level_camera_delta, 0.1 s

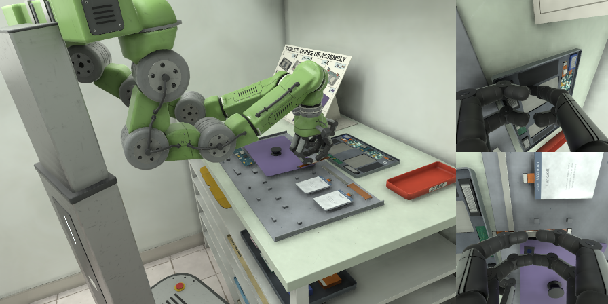R 191 501 888, 0 100 3, -94 1 -33, 10, tips 18 -12 131, 18 13 132, -18 6 129, -18 -5 129. L 269 522 1026, 51 86 -1, 85 -50 19, 0, tips 0 0 146, 18 -11 108, -18 -11 108, -18 11 108. Base. Camera 540, -6 45 89, 99 12 0

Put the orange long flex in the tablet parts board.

R478510485500500502490t500512492i500482488m500487492r500513491 L498518500500500503500t503505504i500500500m500500500r500500501 B500500500
